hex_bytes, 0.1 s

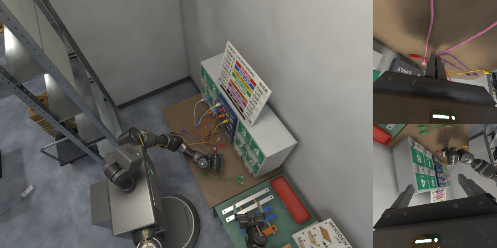R 181 1244 222, -3 57 82, -100 0 -4, 110. L 51 1598 650, 3 79 61, -100 0 5, 3. Base. Camera 1643, -9 86 49, 100 10 0

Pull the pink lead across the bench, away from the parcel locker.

8008008008008008000008158057F9800800800FFF800800800
